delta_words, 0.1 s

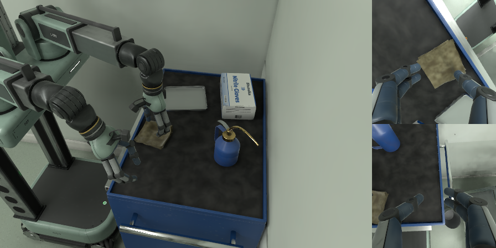R -147 620 470, 49 87 -9, -19 0 -98, 40, tips 0 -29 145, 12 28 147, -12 28 147. L -103 664 682, -1 100 0, -60 0 80, 66, tips 0 49 145, 12 -34 146, -12 -34 147. Camera 733, 0 69 72, 100 0 0

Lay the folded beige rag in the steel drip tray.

R right 0 open 1t500500500i500501500m500501500 L right 2 up 4 away 4 cw 1 tipright 1 open 1t500500500i500500500m500500500
